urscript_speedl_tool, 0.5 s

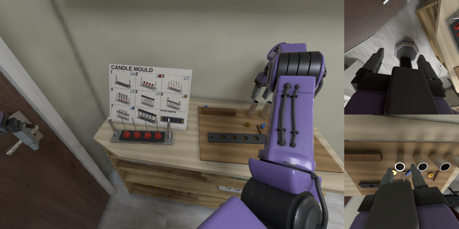R 444 434 592, 0 100 -1, 100 0 10, 50. L -412 320 195, 0 100 0, 83 0 56, 94. Base. Head -34 43. Camera 1426, 0 69 73, 100 0 0

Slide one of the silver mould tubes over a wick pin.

speedl(in_tool([-0.003, -0.012, 0.030, 0.00, 0.00, 0.00]), a=5) # right
rq_move(119) # right
speedl(in_tool([0.000, 0.000, 0.000, 0.00, 0.00, 0.00]), a=5) # left
rq_move(0) # left
set_base([0.000, 0.000, 0.000])
set_head([0.00, 0.00])
